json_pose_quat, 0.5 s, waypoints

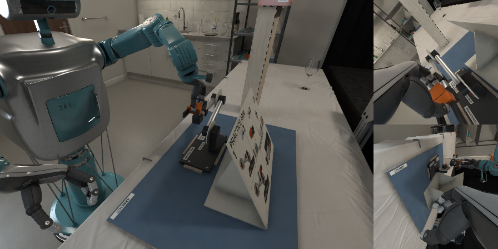R 569 -300 211, 70 -6 -71, 8 100 0, 55, tips 16 12 124, 21 82 125, 5 81 125. L 604 190 243, -1 -3 -100, 7 -100 3, 46, tips 15 -16 125, 21 -77 125, 4 -77 125. Base. Camera 865 -396 558, -39 75 -53, 88 47 1
{"right": {"position": [0.569, -0.300, 0.211], "rotation": [0.381, 0.037, 0.924, -0.016], "gripper": 0.055, "thumb": [0.016, 0.012, 0.124], "index": [0.021, 0.082, 0.125], "middle": [0.005, 0.081, 0.125]}, "left": {"position": [0.604, 0.190, 0.243], "rotation": [0.013, 0.999, 0.033, -0.005], "gripper": 0.046, "thumb": [0.015, -0.016, 0.125], "index": [0.021, -0.077, 0.125], "middle": [0.004, -0.077, 0.125]}, "base": [0.000, 0.000, 0.000]}

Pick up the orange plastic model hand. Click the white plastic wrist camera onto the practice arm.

{"right": {"thumb": [0.016, 0.011, 0.124], "middle": [0.005, 0.082, 0.125]}, "left": {"position": [0.607, 0.192, 0.240], "rotation": [0.013, 0.999, 0.032, -0.004], "gripper": 0.031, "thumb": [0.017, -0.041, 0.119], "index": [0.020, -0.061, 0.122], "middle": [0.004, -0.069, 0.123]}}
